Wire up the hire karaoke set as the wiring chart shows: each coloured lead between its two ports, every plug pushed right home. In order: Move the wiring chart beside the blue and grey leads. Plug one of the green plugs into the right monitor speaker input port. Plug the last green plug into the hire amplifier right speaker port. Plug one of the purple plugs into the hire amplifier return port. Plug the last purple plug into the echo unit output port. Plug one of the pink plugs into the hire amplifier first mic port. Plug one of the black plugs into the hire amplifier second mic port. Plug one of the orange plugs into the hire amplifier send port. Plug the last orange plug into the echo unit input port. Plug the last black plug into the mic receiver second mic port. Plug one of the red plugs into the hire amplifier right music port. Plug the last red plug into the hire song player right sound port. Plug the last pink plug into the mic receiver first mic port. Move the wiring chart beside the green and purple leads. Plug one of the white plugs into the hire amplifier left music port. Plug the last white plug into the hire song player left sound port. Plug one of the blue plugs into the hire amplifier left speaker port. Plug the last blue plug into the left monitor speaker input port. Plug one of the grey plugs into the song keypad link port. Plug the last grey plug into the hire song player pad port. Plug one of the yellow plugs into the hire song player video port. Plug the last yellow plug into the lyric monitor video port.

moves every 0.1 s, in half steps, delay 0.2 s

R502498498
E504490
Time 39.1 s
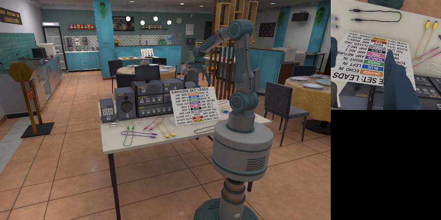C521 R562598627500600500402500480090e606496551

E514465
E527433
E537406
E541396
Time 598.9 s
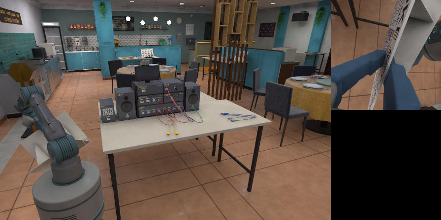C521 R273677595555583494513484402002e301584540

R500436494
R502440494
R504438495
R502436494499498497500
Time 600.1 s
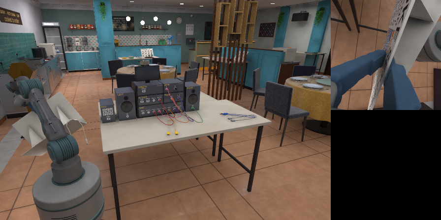C521 R272638592555583496515485402002e307573532

R504446495499498497500
R505454498
R503462497
R503474497
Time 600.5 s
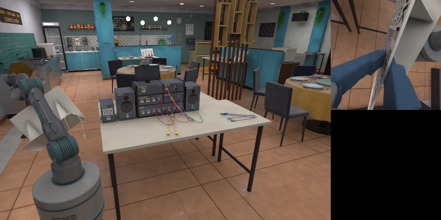C521 R272626591556583496516485402002e308571531

R503484497
R503490497
hold
hold
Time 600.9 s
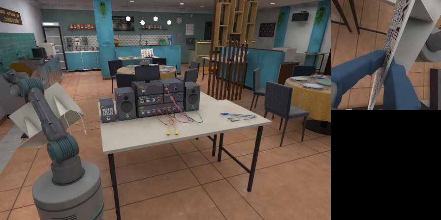C521 R272621591556583496516485402002e308571531

R503496497
hold
hold
hold
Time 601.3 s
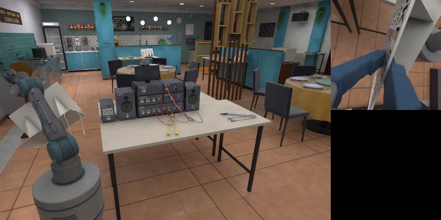C521 R272621591556583496516485402002e308571530

hold
R504496495
hold
hold
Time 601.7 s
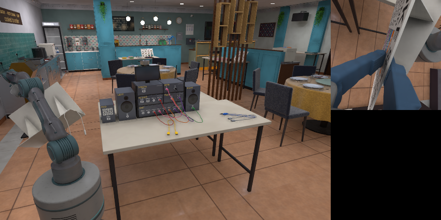C521 R272621591556583496516485402002e308571530

hold
hold
hold
R505494498
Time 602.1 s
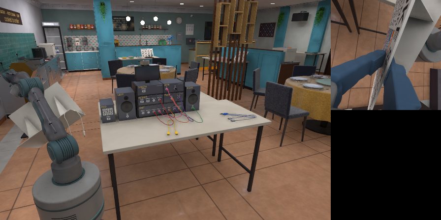C521 R273621590556583496516485402002e308571530

R505486498e497494501
R503474497e497482501
R503462499e497472503
R503454499e494466504
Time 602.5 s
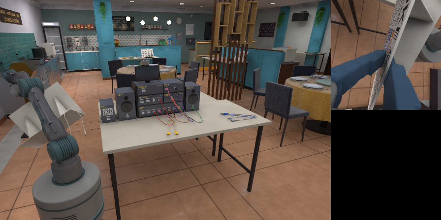C521 R273620590556583496516485403002e308570530

R503444499e495460502
R503436497e495460502
R503438497e495460502
R503444499e495460502
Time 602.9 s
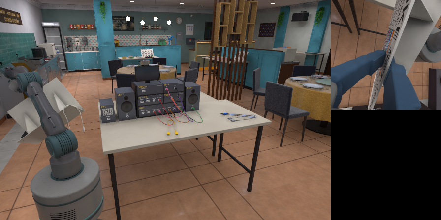C521 R273611590556583496516485402002e308561530

R503450499e495460502
R503448497e495460502
R503450497e495460502
R503448497e495460502
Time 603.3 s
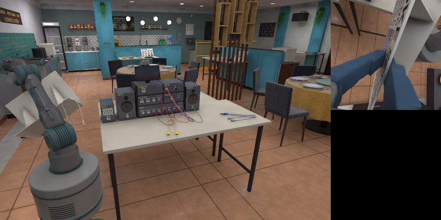C521 R273600590555583496516485402002e308551530

R503450499e494460504
R503448499e494460504
R503450499e494460504
R503450497e495460502
